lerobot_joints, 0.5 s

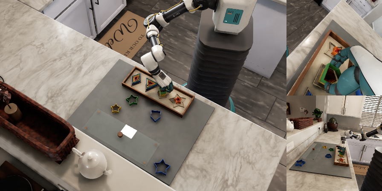R joints 3 51 114 81 -82 -46, 389 -316 75, 0 0 -100, 38 92 0, 43, tips 15 18 124, 24 76 125, 7 76 125, -10 42 56, -22 42 51. Torso joints 454. Base. Camera 1430 -257 1642, -52 -9 -85, -18 98 1
{"j1.pos": 2.8, "j2.pos": 50.9, "j3.pos": 113.7, "j4.pos": 81.0, "j5.pos": -81.7, "j6.pos": -46.4, "grip.pos": 45, "thumb_x.pos": 15.1, "thumb_y.pos": 17.7, "thumb_z.pos": 124.1, "index_x.pos": 23.9, "index_y.pos": 75.8, "index_z.pos": 125.2, "middle_x.pos": 6.7, "middle_y.pos": 76.4, "middle_z.pos": 124.7, "ring_x.pos": -10.4, "ring_y.pos": 42.3, "ring_z.pos": 56.0, "little_x.pos": -21.9, "little_y.pos": 41.7, "little_z.pos": 50.7, "t1.pos": 453.9, "forward.pos": 0.0, "left.pos": 0.0, "turn_left.pos": 0.0}

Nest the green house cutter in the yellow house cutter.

{"j1.pos": 3.4, "j2.pos": 48.2, "j3.pos": 112.3, "j4.pos": 78.5, "j5.pos": -83.4, "j6.pos": -46.4, "grip.pos": 30, "thumb_x.pos": 16.1, "thumb_y.pos": 29.6, "thumb_z.pos": 122.1, "index_x.pos": 23.4, "index_y.pos": 69.8, "index_z.pos": 124.5, "middle_x.pos": 6.4, "middle_y.pos": 71.3, "middle_z.pos": 123.4, "ring_x.pos": -10.7, "ring_y.pos": 42.5, "ring_z.pos": 55.9, "little_x.pos": -21.1, "little_y.pos": 41.0, "little_z.pos": 51.0, "t1.pos": 453.9, "forward.pos": 0.1, "left.pos": 0.0, "turn_left.pos": 0.0}
